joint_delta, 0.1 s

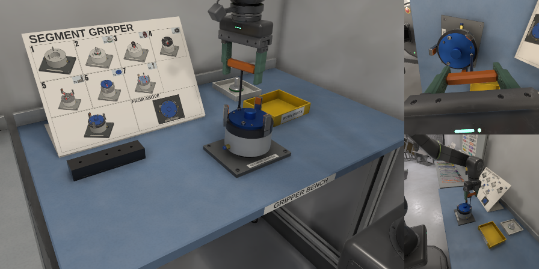R joints -21 25 84 0 72 -82, 513 107 196, 0 0 -100, 97 23 0, 79. Torso joints 438. Base. Camera -38 579 459, 72 -48 -51, -55 -84 1

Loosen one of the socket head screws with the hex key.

R500501501500499226490 B500500500
